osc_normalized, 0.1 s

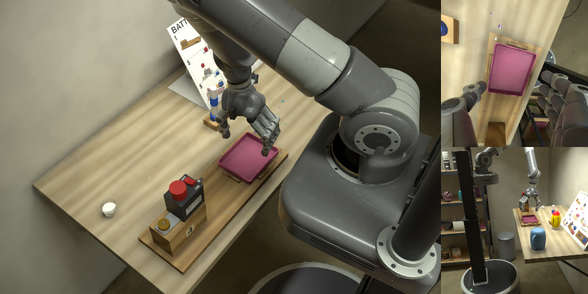R 388 -152 122, -16 2 -99, -98 -9 16, 108, tips 0 -70 176, 30 62 178, 0 62 178, -30 63 178. Base. Camera 2 567 1056, 36 -53 -77, -85 -52 -3

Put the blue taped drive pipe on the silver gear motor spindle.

[0.009, -0.002, 0.046, 0.004, 0.066, 0.091, -0.21, 0.000, 0.021, 0.000, 0.000, -0.028, 0.000, 0.000, -0.021, 0.000, 0.000, -0.021, 0.000, 0.000, 0.000, 0.000]
